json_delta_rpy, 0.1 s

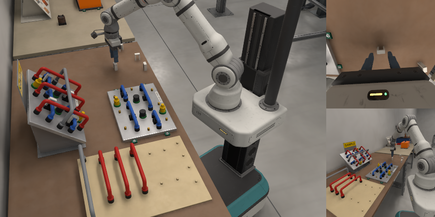R 302 -544 66, 1 1 -100, -20 -98 -1, 41. Base. Camera 1025 784 978, -47 -60 -64, -79 62 0

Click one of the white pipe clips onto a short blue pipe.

{"arm": {"position": {"x": -0.3, "y": 0.1, "z": -2.3}}}
